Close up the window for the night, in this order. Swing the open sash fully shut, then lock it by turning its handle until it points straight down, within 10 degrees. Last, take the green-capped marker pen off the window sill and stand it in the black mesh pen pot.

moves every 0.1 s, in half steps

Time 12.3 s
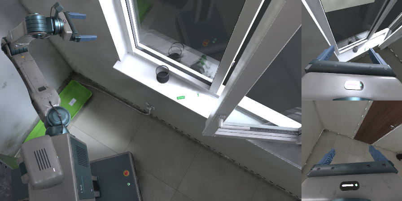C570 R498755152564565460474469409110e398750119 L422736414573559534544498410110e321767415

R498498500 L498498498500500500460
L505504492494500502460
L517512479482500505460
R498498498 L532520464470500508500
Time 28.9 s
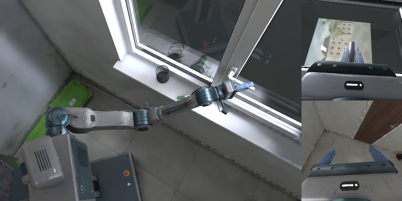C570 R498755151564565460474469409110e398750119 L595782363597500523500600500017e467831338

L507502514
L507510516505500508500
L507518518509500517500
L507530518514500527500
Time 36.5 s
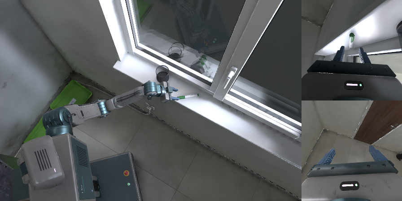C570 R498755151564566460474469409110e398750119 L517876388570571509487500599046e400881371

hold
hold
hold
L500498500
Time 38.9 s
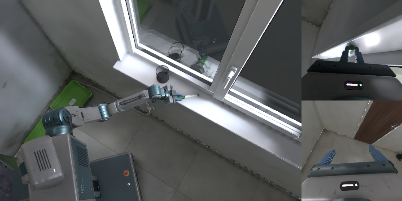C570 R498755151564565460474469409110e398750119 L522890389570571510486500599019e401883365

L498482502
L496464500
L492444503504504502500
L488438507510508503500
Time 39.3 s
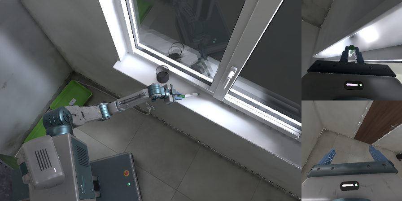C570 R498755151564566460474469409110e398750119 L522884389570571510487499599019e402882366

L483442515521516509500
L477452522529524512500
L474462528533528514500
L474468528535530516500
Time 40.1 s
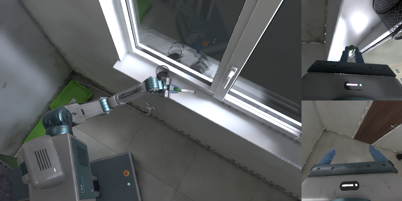C570 R498755151564565460474469409110e398750119 L516873395564575515514469594019e404878374

hold
hold
hold
L492492507506506504500
L487484513515514507500
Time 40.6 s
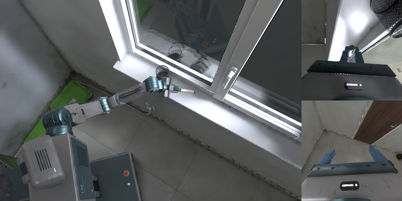C570 R498755151564565460474469409110e398750119 L515873396563576516516467593019e404878374

L481476519525522510500
L478472524529526512500
L476470526531530514500
L474470528533530516500
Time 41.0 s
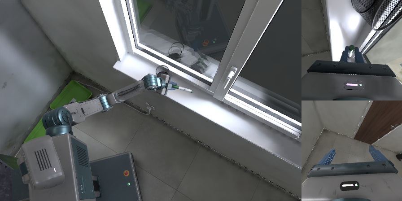C570 R498755151564565460474469409110e398750119 L512868400561577519533454582019e404876378

L474468528533530516500
L472468528533530516500
L472466528533530518500
L470464530533530518500
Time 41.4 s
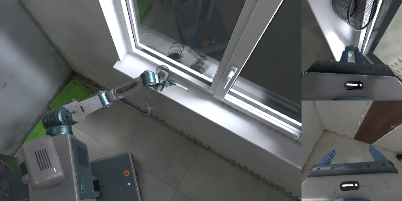C570 R498755151564565460474469409110e398750119 L509864404558578523549444567019e404873383

L470460530533530518500
L470454532533530516500
L472450532533530516500
L474448534535530516500
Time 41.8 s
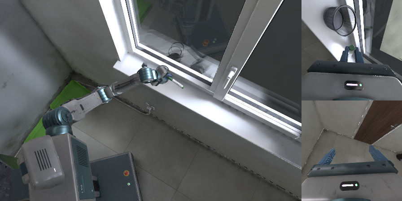C570 R498755151564565460474469409110e398750119 L504856410555578529566438543019e403870388

L476446534535530516500
L476446534535528516500
L478448532533528516500
L480450529533530516500
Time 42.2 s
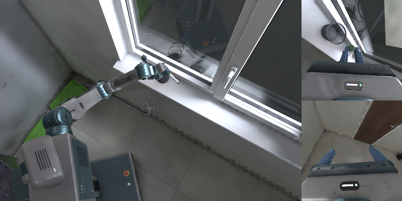C570 R498755151564565460474469409110e398750119 L500848415553577536577438518019e403865393

L482454525533530516500
L484458525533530516500
L485464521531530516500
L487468521531532518500
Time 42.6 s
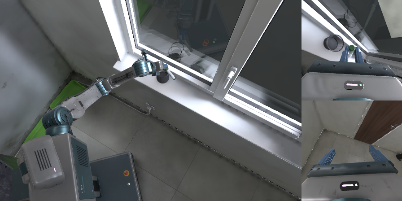C570 R498755152564565460474469409110e398750119 L498842419553574540582444495019e403862397

L487472517529532520500
L489476517529532520500
L489482513529530520500
L489484513529530520500
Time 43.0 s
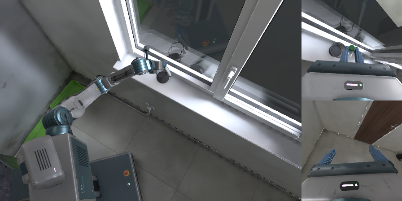C570 R498755152564565460474469409110e398750119 L497838422553573544585458468019e402860400

L489486511529530520500
L489488511530532522500
L491490509528532522500
L491494509528532522500
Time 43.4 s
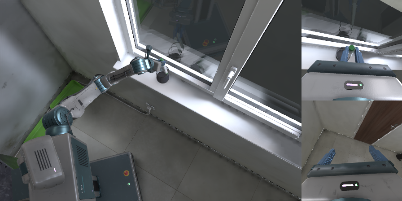C570 R498755152564565460474469409110e398750119 L495836423552572546581476447019e401859401

L490496507528532522500
L490498507526530522500
L492498505523528520500
L492498505519522517500
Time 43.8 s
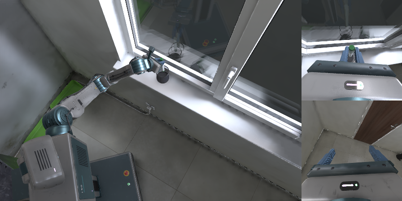C570 R498755152564565460474469409110e398750119 L494836424552571548572495431019e400858402

L494498502513514511500
hold
hold
L498498500
hold
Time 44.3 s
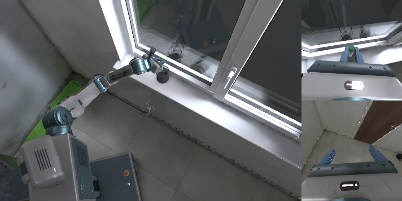C570 R498755152564565460474469409110e398750119 L494836425551571549569500428019e400859402

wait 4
L498498498
hold
hold
hold
L498518500
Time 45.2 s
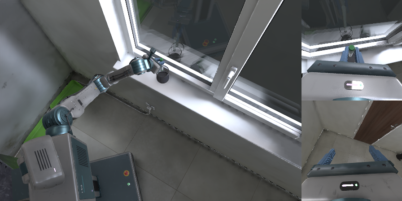C570 R498755152564565460474469409110e398750119 L494836424551571549569500428019e400859401

L498540500
L496564500
L496576500
L496582500
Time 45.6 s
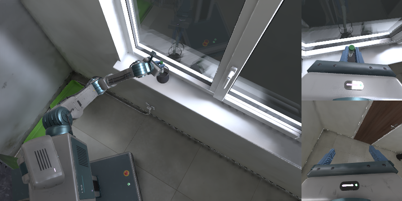C570 R498755152564565460474469409110e398750119 L494847425551571549569500428019e396862399

L498580500
L498570500
L498558500
L496544500
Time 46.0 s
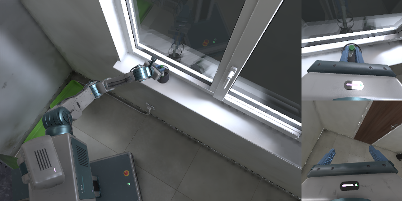C570 R498755152564565460474469409110e398750119 L494859425551571549569500428019e390867396

L498534498500500500527
L498524498
L498518500
hold
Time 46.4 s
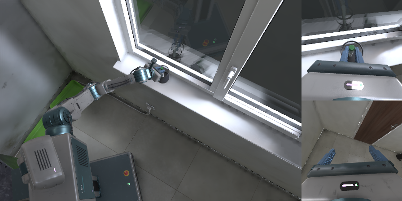C570 R498755151564565460474469409110e398750119 L494863424551571549569500428025e388869394

hold
hold
hold
hold
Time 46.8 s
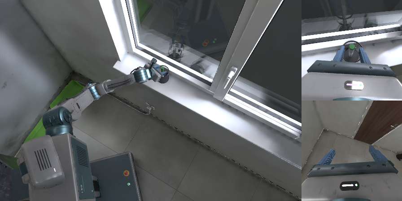C570 R498755152564565460474469409110e398750119 L494864425551571549569500428046e388869394

hold
hold
L489482493
L483466483
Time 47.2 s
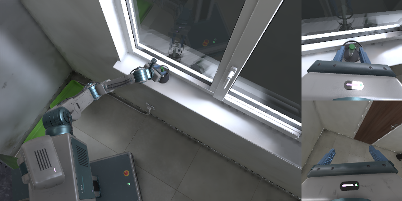C570 R498755152564565460474469409110e398750119 L494862424551571549569500428046e388869394

L474448474
L468436468500500500520
L461424461
L457416457500500500537
